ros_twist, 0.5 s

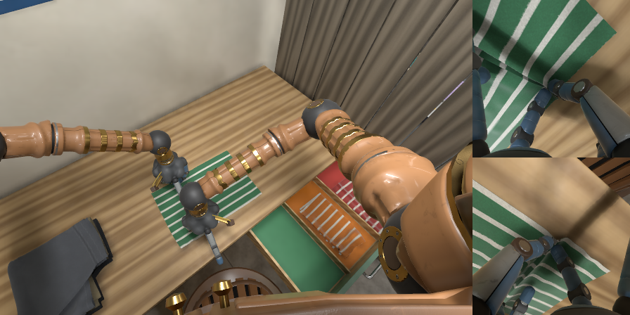R 392 30 840, 0 0 -100, -20 98 0, 1, tips 0 -9 180, 145 0 159, 1 12 180, -145 0 159. L 613 112 840, 1 0 -100, -20 98 0, 1, tips 0 7 178, 137 0 165, 0 -14 179, -140 0 162. Base. Head -15 57. Camera 104 -18 1738, 52 -14 -84, -26 -97 0

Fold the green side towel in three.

right_twist: {linear: {x: 0.002, y: 0.000, z: 0.021}, angular: {x: 0.00, y: 0.00, z: 0.00}}
right_gripper: {position: 0.000}
right_thumb: {thumb_x: 0.000, thumb_y: 0.004, thumb_z: -0.002}
right_index: {index_x: -0.027, index_y: 0.000, index_z: 0.020}
right_middle: {middle_x: 0.000, middle_y: -0.009, middle_z: -0.005}
right_ring: {ring_x: 0.024, ring_y: 0.000, ring_z: 0.016}
left_twist: {linear: {x: 0.002, y: -0.001, z: 0.020}, angular: {x: 0.00, y: 0.00, z: 0.00}}
left_gripper: {position: 0.000}
left_thumb: {thumb_x: 0.000, thumb_y: -0.002, thumb_z: -0.002}
left_index: {index_x: -0.013, index_y: 0.000, index_z: 0.011}
left_middle: {middle_x: 0.000, middle_y: 0.002, middle_z: 0.000}
left_ring: {ring_x: 0.024, ring_y: 0.000, ring_z: 0.017}
cmd_vel: {linear: {x: 0.000, y: 0.000}, angular: {z: 0.000}}
head: {pan: 0.00, tilt: 0.00}
